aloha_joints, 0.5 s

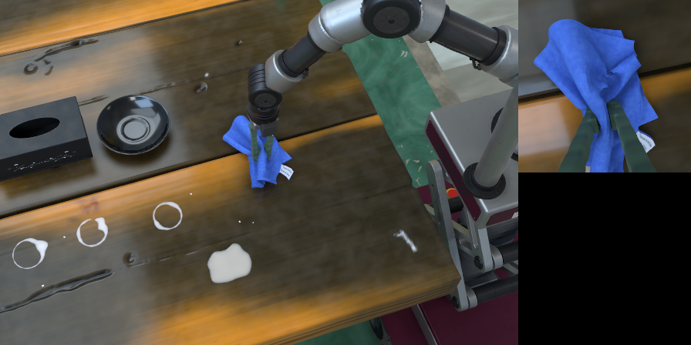R joints -64 58 4 87 -7 35 73, 266 540 780, 0 0 -100, 0 -100 0, 6. Torso joints 200. Camera -688 908 2354, 49 -19 -85, -32 -95 2
[-1.126, 1.010, 0.069, 1.523, -0.126, 0.603, 1.267, 0.06, 0.200]

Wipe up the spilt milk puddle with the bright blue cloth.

[-1.125, 1.016, 0.069, 1.521, -0.126, 0.600, 1.266, 0.07, 0.200]
